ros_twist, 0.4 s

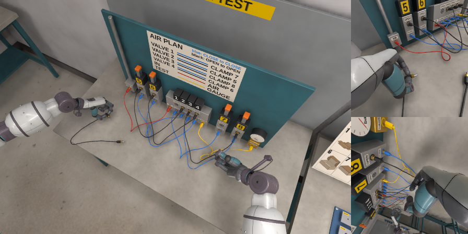R 827 -262 975, 20 98 -3, 0 -3 -100, 8, tips 24 38 133, 26 78 135, 9 54 93. L 798 383 825, -5 -31 -95, -98 21 -2, 0, tips 24 -44 133, 27 -73 135, 9 -55 84. Base. Camera 467 -288 1949, 40 25 -88, 48 -87 -3

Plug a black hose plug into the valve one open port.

right_twist: {linear: {x: 0.000, y: 0.000, z: 0.000}, angular: {x: 0.00, y: 0.00, z: 0.00}}
right_gripper: {position: 0.008}
right_thumb: {thumb_x: 0.000, thumb_y: 0.000, thumb_z: 0.000}
right_index: {index_x: 0.000, index_y: 0.000, index_z: 0.000}
right_middle: {middle_x: 0.000, middle_y: 0.000, middle_z: 0.000}
left_twist: {linear: {x: 0.001, y: 0.001, z: 0.015}, angular: {x: 0.00, y: 0.00, z: 0.00}}
left_gripper: {position: 0.000}
left_thumb: {thumb_x: 0.000, thumb_y: 0.000, thumb_z: 0.000}
left_index: {index_x: 0.000, index_y: 0.000, index_z: 0.000}
left_middle: {middle_x: 0.000, middle_y: 0.000, middle_z: 0.000}
cmd_vel: {linear: {x: 0.000, y: 0.000}, angular: {z: 0.000}}
